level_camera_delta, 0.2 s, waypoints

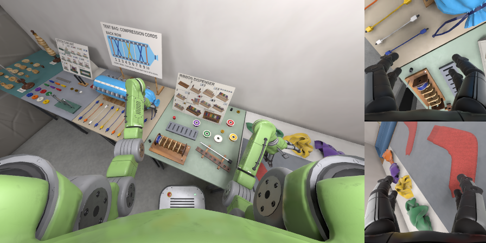R 529 645 197, 68 69 -27, -73 59 -34, 126, tips 18 -74 147, 18 74 147, -18 74 147, -18 -74 147. L -244 661 483, -6 100 7, 80 0 60, 110, tips 18 63 147, 18 -63 147, -18 -62 147, -18 63 147. Base. Head 0 57. Camera 830, 0 84 54, 100 0 0

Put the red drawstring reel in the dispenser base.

R537443592487458448500t500500500i500500500m500500500r500500500 L500500499500500499499i500500500m500500500r500500500 B500500500 E499500
